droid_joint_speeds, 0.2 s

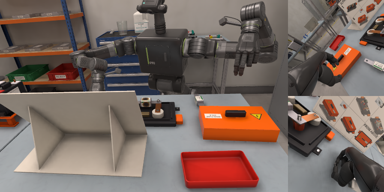R joints 91 48 -80 115 -122 70 -130, 522 -134 -4, 0 1 -100, 94 34 0, 2, tips 18 35 106, 18 58 107, 6 45 63, -10 43 56, -22 42 51. L joints 131 98 -77 120 95 -96 22, 344 440 192, 0 0 -100, -100 0 0, 32, tips 15 -24 124, 23 -70 125, 7 -70 125, -10 -40 66, -22 -39 60. Torso joints 179. Base. Camera 1120 429 467, -78 -42 -46, -44 90 -8

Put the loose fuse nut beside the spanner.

[0.00, 0.00, 0.00, 0.00, 0.00, 0.00, 0.00, 0.97, -0.002, -0.020, 0.008, -0.002, 0.022, 0.010, 0.000, 0.000, 0.000, 0.000, 0.000, 0.000, 0.000, 0.000, 0.000, 0.00, 0.00, 0.00, 0.00, 0.00, 0.00, 0.00, 0.67, 0.000, 0.000, 0.000, 0.000, 0.000, 0.000, 0.000, 0.000, 0.000, 0.000, 0.000, 0.000, 0.000, 0.000, 0.000, 0.000, 0.000, 0.000, 0.00]
